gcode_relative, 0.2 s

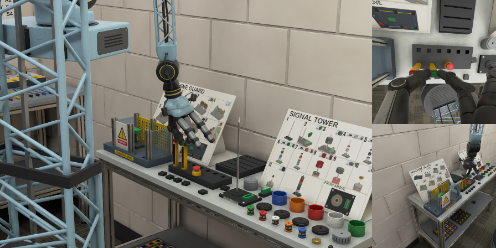R 663 -24 139, 15 -16 -98, -37 -92 9, 11, tips 0 -18 175, 30 121 160, 0 16 177, -30 122 159. Camera -1179 -1018 802, 85 45 -28, 47 -88 0

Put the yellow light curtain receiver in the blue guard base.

G91 G1 X0.1 Y-0.2 Z1.8 A0.0 B0.0 C0.0 S0.0
M100 (thumb) 0.0 3.3 -1.3
M100 (index) 0.0 -4.2 2.9
M100 (middle) 0.0 -3.8 -2.5
M100 (ring) 0.0 -3.6 2.7
